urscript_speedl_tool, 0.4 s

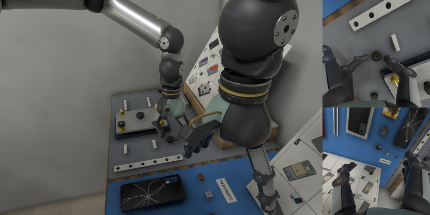R 100 271 225, 0 100 0, -57 0 82, 126, tips 0 -75 145, 23 74 147, 0 74 147, -23 74 147. L 10 436 520, -5 99 -14, -94 0 33, 35, tips 0 28 145, 23 -101 130, 0 -25 146, -23 -101 131. Base. Camera 464, -3 53 85, 100 5 0

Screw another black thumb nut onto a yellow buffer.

speedl(in_tool([0.001, 0.001, 0.000, 0.00, 0.00, 0.00]), a=5) # right
rq_move(0) # right
set_thumb([0.000, 0.000, 0.000]) # right
set_index([0.000, 0.000, 0.000]) # right
set_middle([0.000, 0.000, 0.000]) # right
set_ring([0.000, 0.000, 0.000]) # right
speedl(in_tool([-0.004, 0.002, 0.023, 0.00, 0.00, 0.00]), a=5) # left
rq_move(199) # left
set_thumb([0.000, -0.005, 0.000]) # left
set_index([0.000, 0.002, 0.001]) # left
set_middle([0.000, 0.003, 0.002]) # left
set_ring([0.000, 0.002, 0.001]) # left
set_base([0.000, 0.000, 0.000])
